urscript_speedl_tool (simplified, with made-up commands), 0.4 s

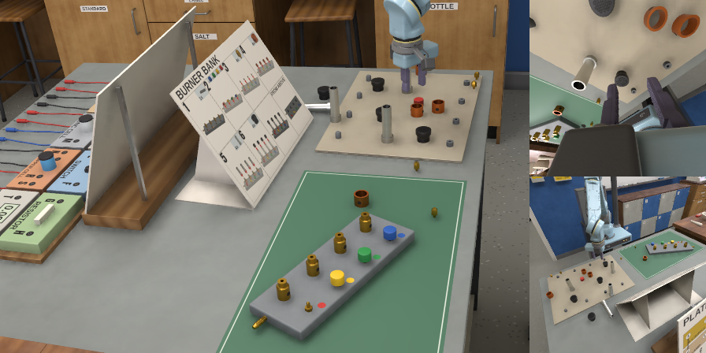R 252 731 1549, 0 100 0, 85 0 53, 38. Base. Camera 860, -6 52 85, 99 11 0

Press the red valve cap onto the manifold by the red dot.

speedl(in_tool([0.144, 0.154, 0.004, 0.00, 0.01, 0.12]), a=5)
rq_move(121)
set_base([0.000, 0.000, 0.000])
